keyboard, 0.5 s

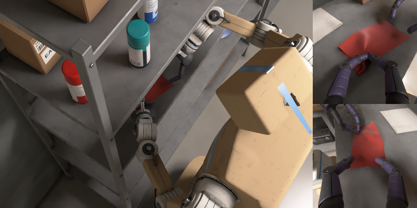R 33 1590 827, -60 64 -47, -62 0 79, 52, tips 0 -35 146, 0 34 147. L -60 1614 717, -12 64 76, 99 0 15, 0, tips 0 13 145, 0 1 143. Camera 2578, 0 91 40, 100 0 0

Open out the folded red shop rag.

R> a5 f12 s3 q1
